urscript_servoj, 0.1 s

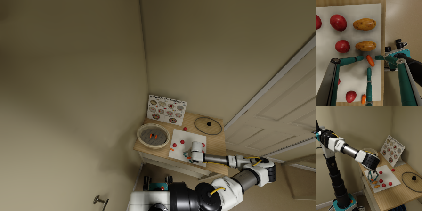R joints 71 72 -120 134 48 -63 -58, 321 -298 28, 0 0 -100, -68 74 0, 42, tips 0 -27 200, 24 14 200, -24 13 200. Torso joints 538. Base. Camera 48 -11 1195, 61 0 -79, 0 -100 -1
servoj([1.2402, 1.2642, -2.1003, 2.3418, 0.8386, -1.0935, -1.0189])
rq_move(194)
set_thumb([0.000, -0.027, 0.200])
set_index([0.024, 0.014, 0.200])
set_middle([-0.024, 0.013, 0.200])
set_torso([0.538])
set_base([0.000, 0.000, 0.0000])

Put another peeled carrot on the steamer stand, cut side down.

servoj([1.2297, 1.2577, -2.1027, 2.3305, 0.8271, -1.0833, -1.0136])
set_index([0.024, 0.014, 0.199])
set_base([0.000, 0.000, -0.0001])
